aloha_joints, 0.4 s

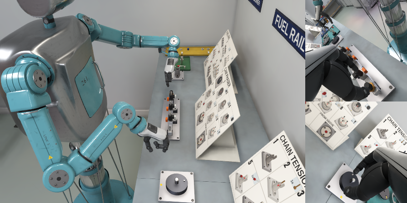R joints 12 25 -30 127 6 -91 38, 400 -171 1022, 0 0 -100, 100 0 0, 22, tips 15 21 124, 15 73 125, 6 43 74. L joints 39 50 -34 70 94 -91 -93, 426 363 1005, -1 0 -100, 13 99 0, 28, tips 15 -17 124, 15 -77 125, 6 -44 74. Torso joints 472. Base. Camera 476 -793 1704, -11 80 -58, 99 9 -6
[0.684, 0.869, -0.592, 1.215, 1.647, -1.590, -1.630, 0.30, 0.015, -0.017, 0.124, 0.015, -0.077, 0.125, 0.006, -0.044, 0.074, 0.207, 0.440, -0.522, 2.218, 0.103, -1.590, 0.663, 0.22, 0.015, 0.021, 0.124, 0.015, 0.073, 0.125, 0.006, 0.043, 0.074, 0.472, 0.000, 0.000, 0.000]

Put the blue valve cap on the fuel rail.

[0.471, 1.004, -0.474, 1.426, 1.697, -1.357, -1.339, 0.30, 0.015, -0.017, 0.124, 0.015, -0.077, 0.125, 0.006, -0.044, 0.074, 0.208, 0.439, -0.522, 2.218, 0.102, -1.590, 0.663, 0.23, 0.015, 0.022, 0.124, 0.015, 0.073, 0.125, 0.006, 0.043, 0.075, 0.472, 0.000, 0.000, 0.000]
